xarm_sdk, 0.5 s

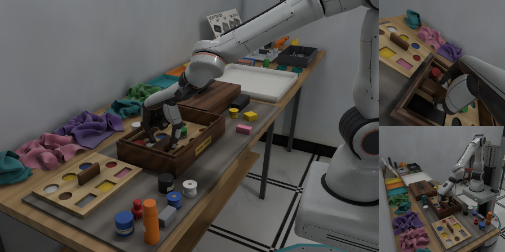R 592 152 61, 0 0 -100, 100 -8 0, 28, tips 21 33 177, 21 101 178, 9 62 105, -14 57 94, -30 55 84. Camera 150 904 536, 38 -81 -44, -90 -43 1
arm.set_servo_cartesian([592.4, 151.7, 60.8, 179.8, 0.0, 85.5])
arm.set_gripper_position(172)
arm.move_thumb(21.4, 32.7, 176.6)
arm.move_index(21.3, 101.2, 177.8)
arm.move_middle(8.9, 61.9, 105.3)
arm.move_ring(-13.6, 56.8, 93.9)
arm.move_little(-30.4, 55.3, 84.5)

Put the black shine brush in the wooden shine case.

arm.set_servo_cartesian([588.5, 130.6, 125.9, 179.8, 0.0, 81.5])
arm.set_gripper_position(204)
arm.move_thumb(21.4, 29.2, 176.6)
arm.move_index(21.3, 103.7, 177.8)
arm.move_middle(8.8, 61.7, 105.3)
arm.move_ring(-13.7, 56.4, 93.5)
arm.move_little(-30.2, 55.3, 84.5)
